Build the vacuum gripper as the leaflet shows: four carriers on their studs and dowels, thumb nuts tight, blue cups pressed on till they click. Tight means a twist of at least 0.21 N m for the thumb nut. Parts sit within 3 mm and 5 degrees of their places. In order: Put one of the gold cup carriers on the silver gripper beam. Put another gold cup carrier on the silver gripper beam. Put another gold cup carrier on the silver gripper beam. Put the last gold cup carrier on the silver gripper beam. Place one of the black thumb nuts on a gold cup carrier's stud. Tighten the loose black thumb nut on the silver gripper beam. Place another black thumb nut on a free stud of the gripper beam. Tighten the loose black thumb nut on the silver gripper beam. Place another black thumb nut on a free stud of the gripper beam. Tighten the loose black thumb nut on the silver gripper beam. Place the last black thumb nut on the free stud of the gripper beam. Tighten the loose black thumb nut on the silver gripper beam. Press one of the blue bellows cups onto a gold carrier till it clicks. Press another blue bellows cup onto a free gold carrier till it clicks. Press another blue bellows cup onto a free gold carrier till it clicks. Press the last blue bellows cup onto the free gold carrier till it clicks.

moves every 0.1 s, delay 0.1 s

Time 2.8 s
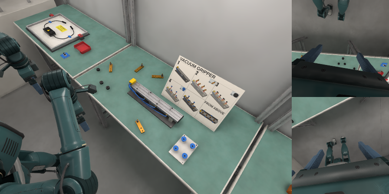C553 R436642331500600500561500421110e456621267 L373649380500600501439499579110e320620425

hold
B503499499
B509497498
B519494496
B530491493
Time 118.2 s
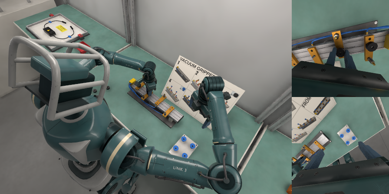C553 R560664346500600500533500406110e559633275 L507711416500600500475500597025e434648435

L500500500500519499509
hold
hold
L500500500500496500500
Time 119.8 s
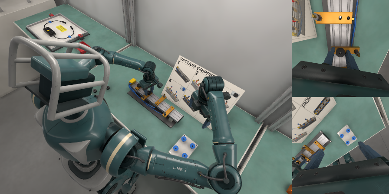C553 R560664346500600500533500406110e559634275 L507710416500600500430500429034e434647435

L500500500500438500500
L500500500500438500500
L500500500500438500500
L500500500500438500500
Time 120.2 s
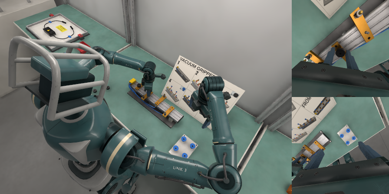C553 R560664346500600500533500406110e559634275 L507710416500600500500500400034e434647435

L500500500500438500500
L500500500500437500500
L500500500500438500500e501496499
L500500500500439500500
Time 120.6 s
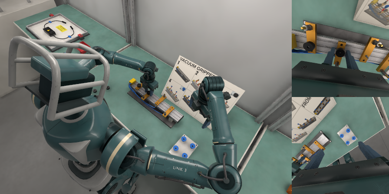C553 R560664346500600500533500406110e558634275 L507710416500600500578500437034e434647435

L500500500499438500500
L500500500499438500500
L500500500500437500500
L500500500500440500500
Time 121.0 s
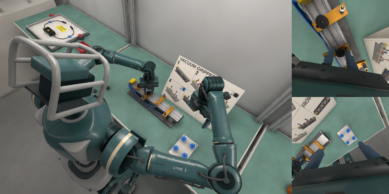C553 R560664346500600500533500406110e559634275 L507711416500600500598500520034e434646435

L500500500500451500500
L500500500500465500466
L500500500500481500500
hold
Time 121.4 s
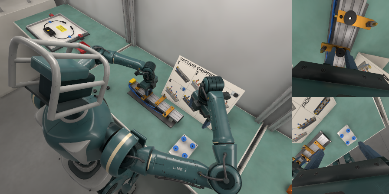C553 R560664346500600500533500406110e559634275 L507711416500600500567500574027e434646435

hold
hold
L500500500500500500500
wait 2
L500500500500523500500
L500500500500546500500
